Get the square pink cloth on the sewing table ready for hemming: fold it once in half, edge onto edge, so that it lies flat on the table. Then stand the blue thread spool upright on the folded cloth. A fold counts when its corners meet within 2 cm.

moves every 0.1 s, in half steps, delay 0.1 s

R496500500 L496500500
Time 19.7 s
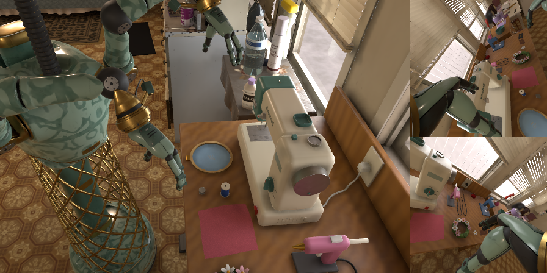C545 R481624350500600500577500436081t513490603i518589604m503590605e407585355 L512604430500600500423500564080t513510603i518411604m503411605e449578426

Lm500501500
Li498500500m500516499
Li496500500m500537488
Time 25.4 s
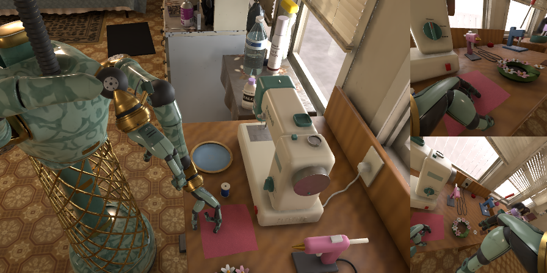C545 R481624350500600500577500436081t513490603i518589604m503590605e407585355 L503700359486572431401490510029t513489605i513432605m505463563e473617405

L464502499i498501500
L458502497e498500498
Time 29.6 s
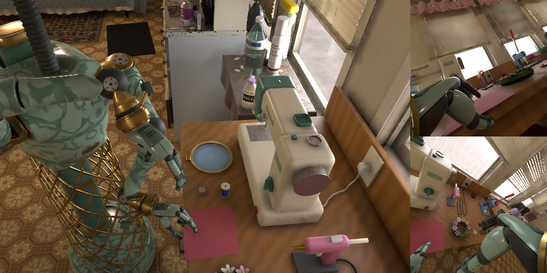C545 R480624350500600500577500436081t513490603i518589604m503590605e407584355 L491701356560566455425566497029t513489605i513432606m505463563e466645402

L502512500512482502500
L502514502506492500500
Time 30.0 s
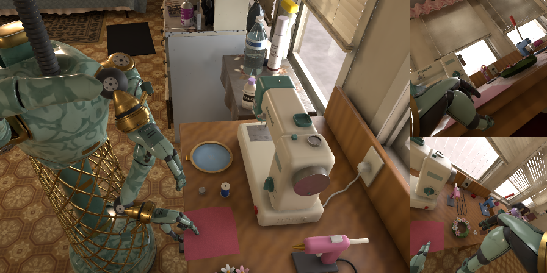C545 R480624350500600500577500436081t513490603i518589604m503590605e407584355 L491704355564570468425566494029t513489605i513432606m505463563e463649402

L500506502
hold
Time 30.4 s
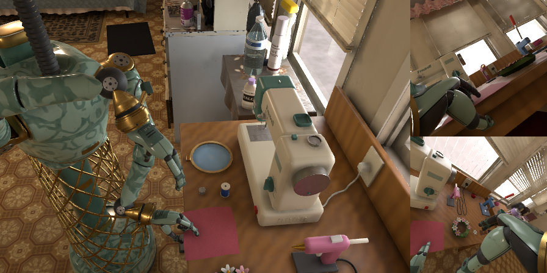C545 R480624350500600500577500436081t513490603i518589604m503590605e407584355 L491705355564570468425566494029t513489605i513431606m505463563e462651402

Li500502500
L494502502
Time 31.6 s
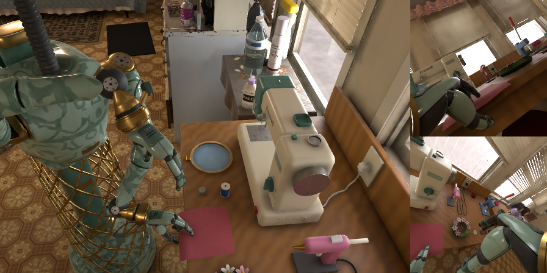C545 R480624350500600500577500436081t513490603i518589604m503590605e407584355 L488705355564570468425566494029t513489605i512431605m505463563e461653403

L498492502
L502482502
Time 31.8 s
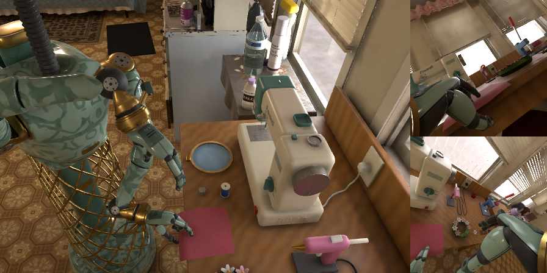C545 R480624350500600500577500436081t513490603i518589604m503590605e407584355 L488705355564570468425566494029t513489605i513432605m505463563e461653403

L512482506500500490500i500501500
L518488509501500482500i500498500
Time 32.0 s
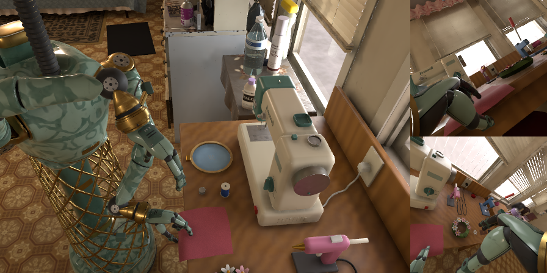C545 R480624350500600500577500436081t513490603i518589604m503590605e407584355 L488703355565569468426567494027t513489605i513436605m505463563e462651402

L514484510501500484500i500497500
L510476508500498490500
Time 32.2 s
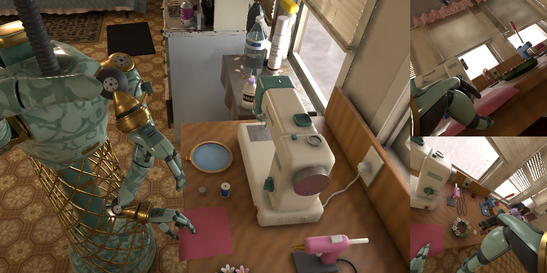C545 R480624350500600500577500436081t513490603i518589604m503590605e407584355 L490702356569565468431572495028t513489605i513434605m505463563e462652402

L504472506
L500474504
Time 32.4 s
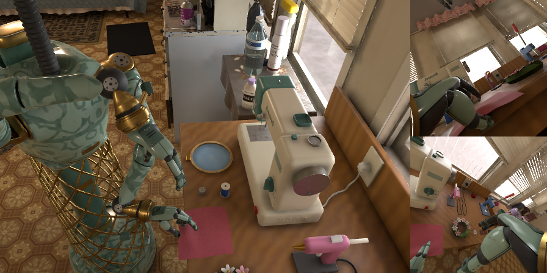C545 R480624350500600500577500436081t513490603i518589604m503590605e407584355 L492699357571563469433574494028t513489605i513433605m505463563e462650402

L500484502
hold
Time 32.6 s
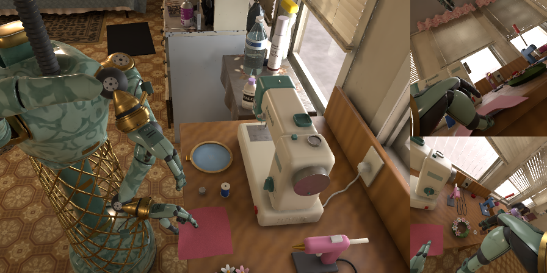C545 R480624350500600500577500436081t513490603i518589604m503590605e407584355 L492696357571563469433574494029t513489605i513433605m505463563e464648402

hold
hold
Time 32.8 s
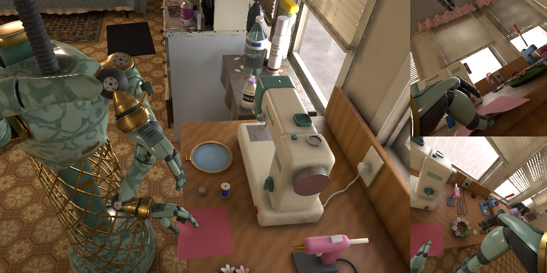C545 R480624350500600500577500436081t513490603i518589604m503590605e407584355 L492696357571563469433574494029t513489605i513433605m505463563e464647402

L498500502t500495500i500505500
L496502502
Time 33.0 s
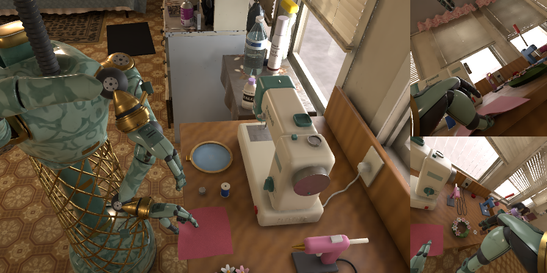C545 R480624350500600500577500436081t513490603i518589604m503590605e407584355 L492696357571563469433574494028t513489605i513433605m505463563e464647402

L496502502t500495500
L494502502t500495500i500504500
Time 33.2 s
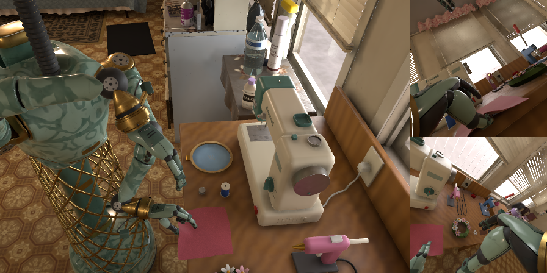C545 R480624350500600500577500436081t513490603i518589604m503590605e407584355 L491696357571563469433574494023t513486605i513437605m505463563e464648402

L494504502t500496500i500504500
L494504502t500496500
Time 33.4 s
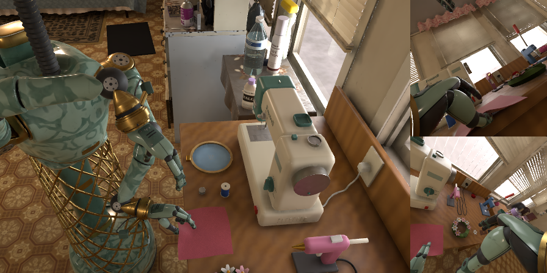C545 R480624350500600500577500436081t513490603i518589604m503590605e407584355 L491697357571563469433574494020t513483605i513438605m505463563e463648402

L494504502t500496500i500504500
L496504502t500495500
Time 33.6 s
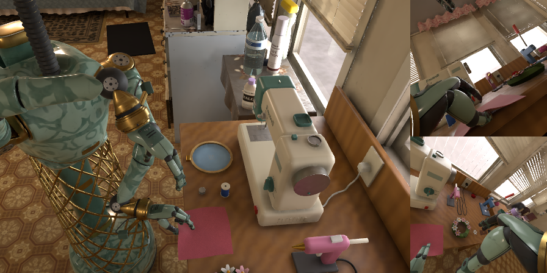C545 R480624350500600500577500436081t513490603i518589604m503590605e407584355 L490697357571563469433574494017t513481605i513440605m505463563e463649402

L496504502t500495500i500504500
L494502502t500495500i499504500
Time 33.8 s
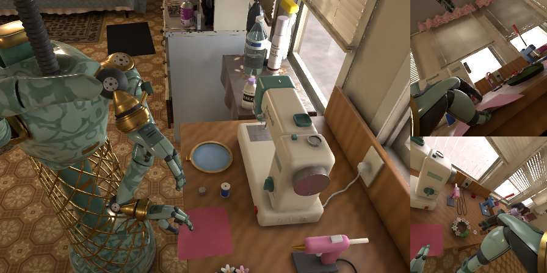C545 R480624350500600500577500436081t513490603i518589604m503590605e407584355 L490698356571563469433574494013t513479605i513442605m505463563e462649402

L494502502t499495500i499504500
L496504502t500495500i500504500
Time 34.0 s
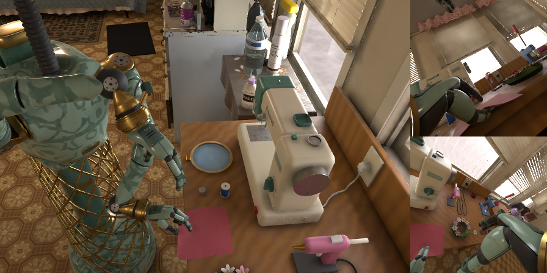C545 R480624350500600500577500436081t513490603i518589604m503590605e407584355 L489698356571563469433574494009t513476605i513445605m505463563e462650402

L496504502t500495500i500504500
L494502502t500495500i500504500
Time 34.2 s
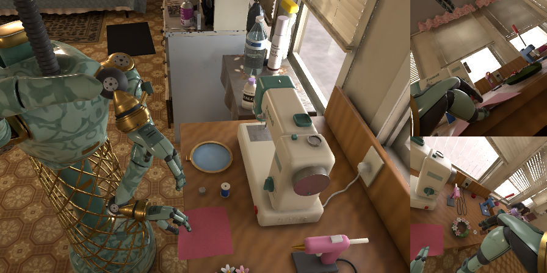C545 R480624350500600500577500436081t513490603i518589604m503590605e407584355 L489699356572563469433574494005t513473605i513447605m505463563e461650402

L494502502t500495500i500504500
L496504502t500495500i501505500
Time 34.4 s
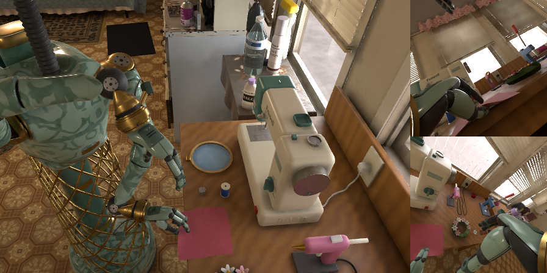C545 R480624350500600500577500436081t513490603i518589604m503590605e407584355 L488699356571563469433574494001t513470605i513449605m505463563e461651402

L496502502t500494500i501505500
Lt500494500i501505500
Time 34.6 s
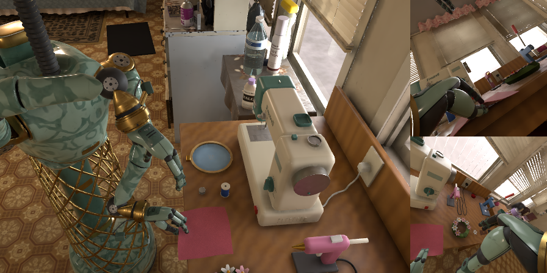C545 R480624350500600500577500436081t513490603i518589604m503590605e407584355 L488700356571563469433574494000t513467605i514452605m505463563e460651402

Lt500494500i500505500
Lt500493499i501506499
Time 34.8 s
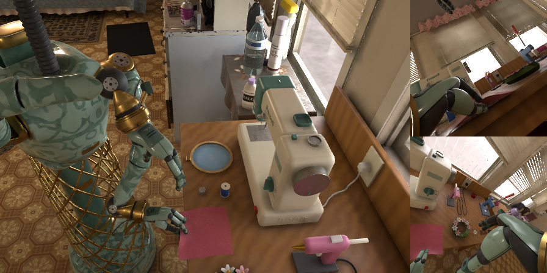C545 R480624350500600500577500436081t513490603i518589604m503590605e407584355 L488700356571563469433574494000t513465605i514453606m505463563e460651402

Li501507498
L500500502500500502500i501505499
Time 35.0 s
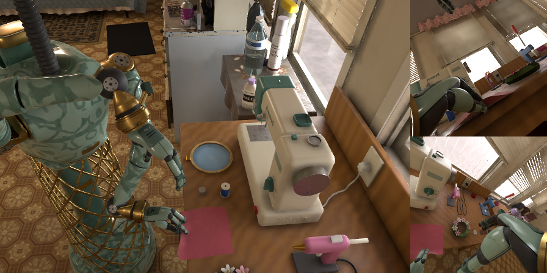C545 R480624350500600500577500436081t513490603i518589604m503590605e407584355 L488700356571563469433574494000t513465606i514453606m505463563e460651402

L502492504498500510500t500489497i501509497m500500499
L504484504497498520500t501485495i502514495m500500497
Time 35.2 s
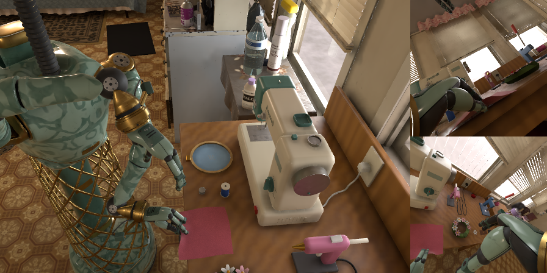C545 R480624350500600500577500436081t513490603i518589604m503590605e407584355 L488700356570564469432573494000t513465606i514453607m505463563e460651402

L508480504497498528500t501482494i502516494
L512478504497498532500m501500497
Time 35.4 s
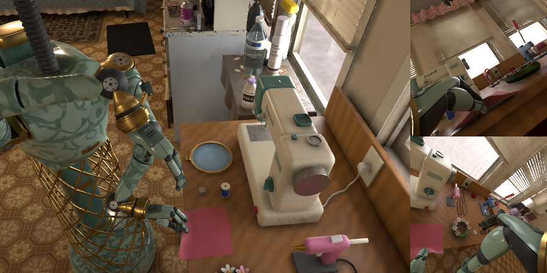C545 R480624350500600500577500436081t513490603i518589604m503590605e407584355 L488698356564570468425566493000t512464606i513453606m505463561e464647402

L514478504495496534500m501500497
L516478505495496534500
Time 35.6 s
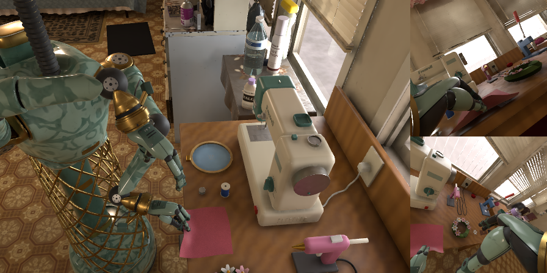C545 R480624350500600500577500436081t513490603i518589604m503590605e407584355 L490695356555577468417555491000t512464605i513453606m505463560e469642403

L520480505495498534500m500500497
L522482505495498534500
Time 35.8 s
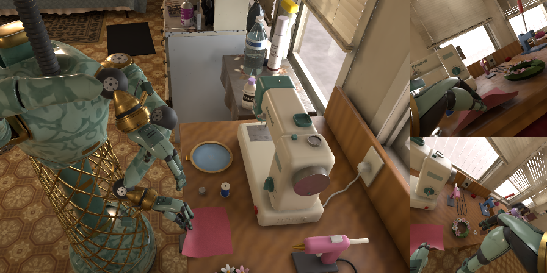C545 R480624350500600500577500436081t513490603i518589604m503590605e407584355 L491693357545583467411544489000t512464605i513453606m506462559e474638405

L524484505495496534500
L528486505495496532500m500500497
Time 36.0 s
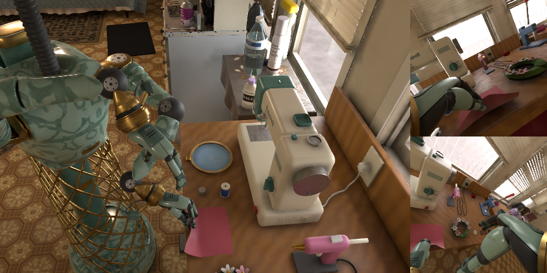C545 R481624350500600500577500436081t513490603i518589604m503590605e407584355 L494692357533588466406531488000t512464605i513453607m505462557e479634409

L530488505493496532500
L528490507493498534500
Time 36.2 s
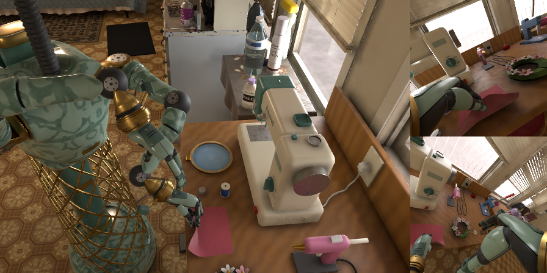C545 R481624350500600500577500436081t513490603i518589604m503590605e407584355 L497690357522591464403518486000t512464605i513453607m505462556e483631413

L530492507493498534500m500500498
L530496507495496532500m500500498
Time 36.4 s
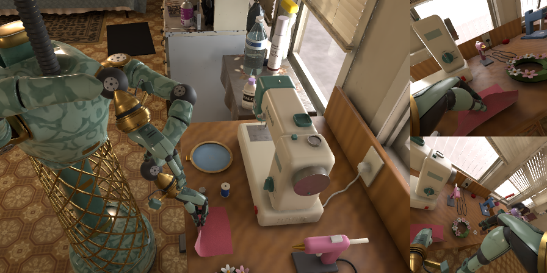C545 R481624350500600500577500436081t513490603i518589604m503590605e407584355 L500689358510592462401504485000t512464605i513453607m505462556e487629418

L530498505495496532500m500500498
L530500505493496532500m500500498
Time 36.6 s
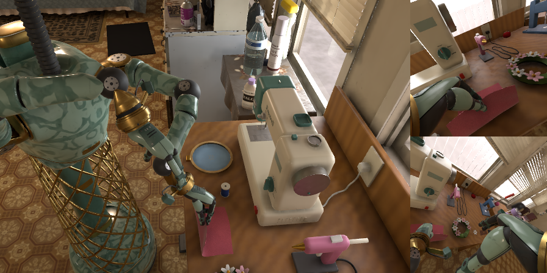C545 R481624350500600500577500436081t513490603i518589604m503590605e407584355 L503689358499592460402492483000t512463605i513453607m505462555e489628422

L528504507491496532500
L526508507491496534500
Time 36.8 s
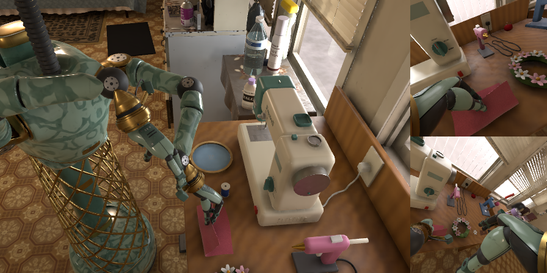C545 R481624350500600500577500436081t513490603i518589604m503590605e407584355 L506689359488590458404478482000t512463605i513453607m505462554e491628426

L526510505493496534500
L524512505493496532500
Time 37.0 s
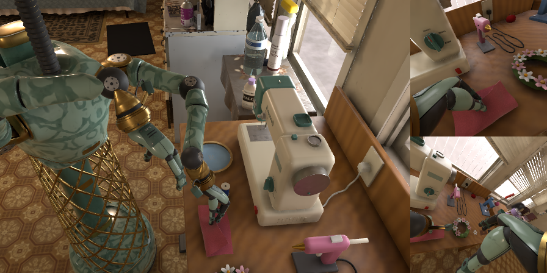C545 R481624350500600500577500436081t513490603i518589604m503590605e407584355 L509690359476586455408465481000t512463605i513452607m505462553e492629428

L522518505493496530500
L522522505493498526500
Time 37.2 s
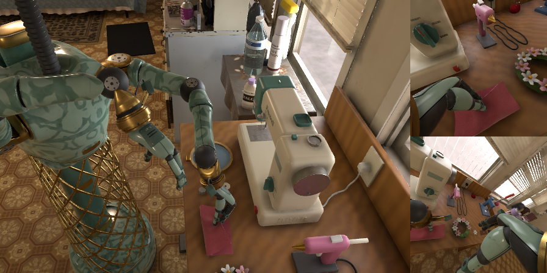C545 R481624350500600500577500436081t513490603i518589604m503590605e407584355 L512692359466581452414453481000t512463605i513452607m505462553e492631429

L516528503495498518500
L508528504
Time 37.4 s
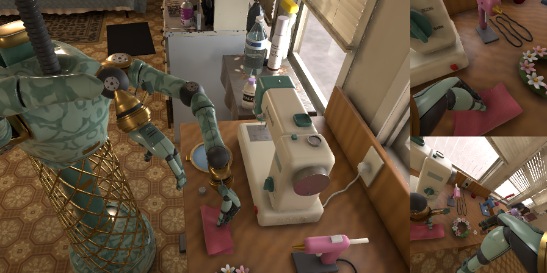C545 R481624350500600500577500436081t513490603i518589604m503590605e407584355 L515694360459576450419444482000t512463605i513452607m505462553e492635429

L500516502498500500500
L496504502
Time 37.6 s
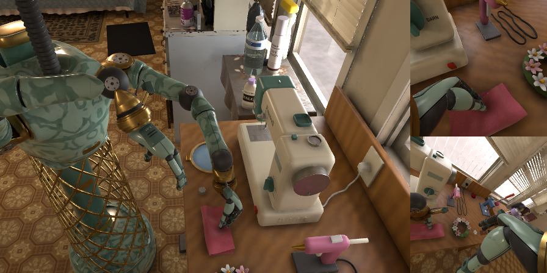C545 R481624350500600500577500436081t513490603i518589604m503590605e407584355 L516697360458575449420443482000t512463605i513452607m505462553e491637428

hold
hold
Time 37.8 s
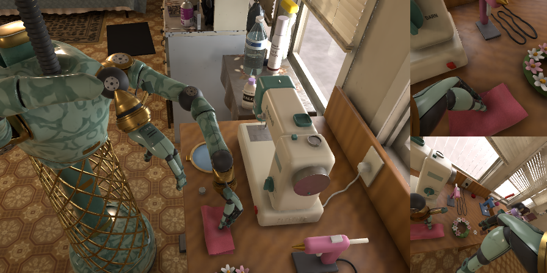C545 R481624350500600500577500436081t513490603i518589604m503590605e407584355 L516698360458575449420443482000t512463605i513452607m505462553e491638428

hold
hold
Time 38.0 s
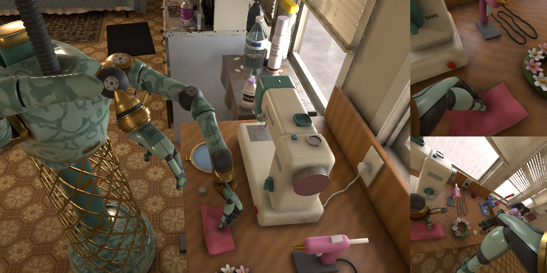C545 R481624350500600500577500436081t513490603i518589604m503590605e407584355 L516698360458575449420443482000t512463605i513452607m505462553e491638428

L494498502
hold
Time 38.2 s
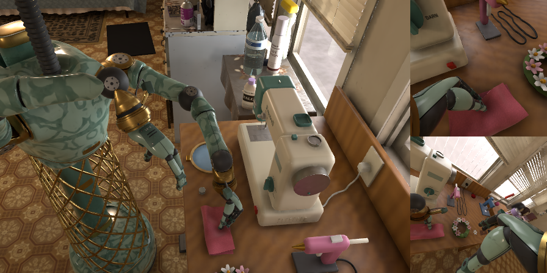C545 R481624350500600500577500436081t513490603i518589604m503590605e407584355 L516698360458575449420443482000t512463605i513452607m505462553e491638428

L494498502
hold
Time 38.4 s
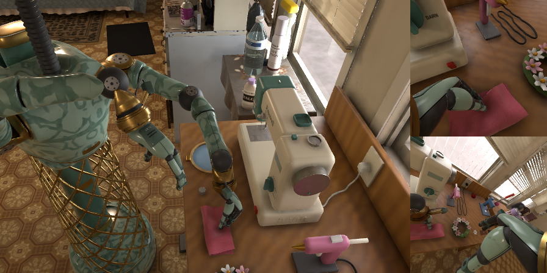C545 R481624350500600500577500436081t513490603i518589604m503590605e407584355 L516698360458575449420443482000t512463605i513452607m505462553e491638428

hold
L496496502t502484495
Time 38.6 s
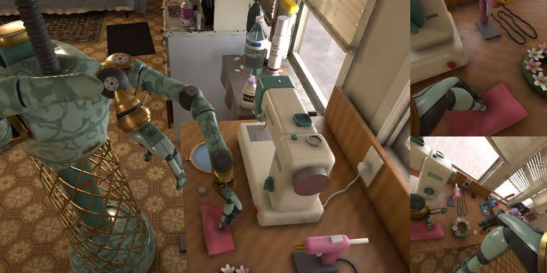C545 R481624350500600500577500436081t513490603i518589604m503590605e407584355 L515698360458575449420443482000t512463605i513452607m505462553e491637428

Lt502492497i502510496m500501501
L496494502t501506500i500499499m500502505
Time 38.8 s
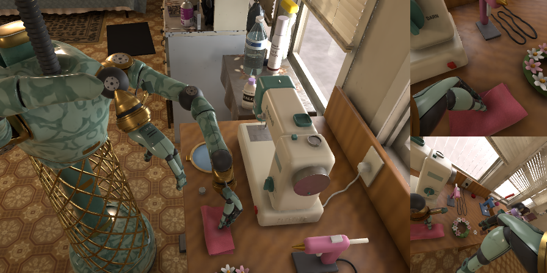C545 R481624350500600500577500436081t513490603i518589604m503590605e407584355 L516697360458575449420443482000t512463605i513452607m505461553e491637428

L496494502t500516500i499491499m500502508
L498494500t500517499i499490499m500501504
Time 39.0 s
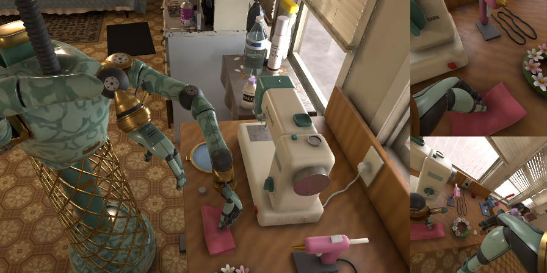C545 R481624350500600500577500436081t513490603i518589604m503590605e407584355 L516697360458575449420443482000t513465605i514452606m505463556e491637428

L500494500m500500502
L502494502t500506499m500500502
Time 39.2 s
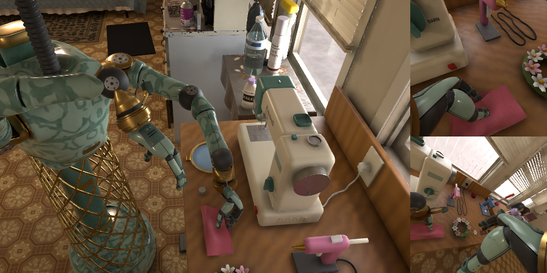C545 R481624350500600500577500436081t513490603i518589604m503590605e407584355 L516696360458575449420443482009t512476605i513445605m505464560e491637428

L502494504m500500502
L502492504m500500502
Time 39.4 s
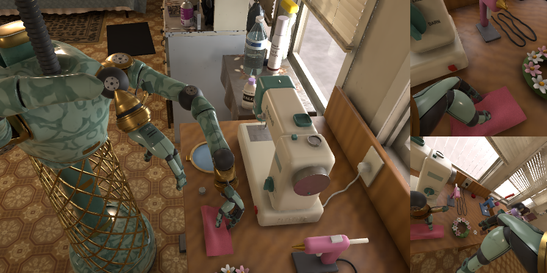C545 R481624350500600500577500436081t513490603i518589604m503590605e407584355 L517696360458575449420443482014t512480604i513442605m505464561e491637428

L504492504
L506490502
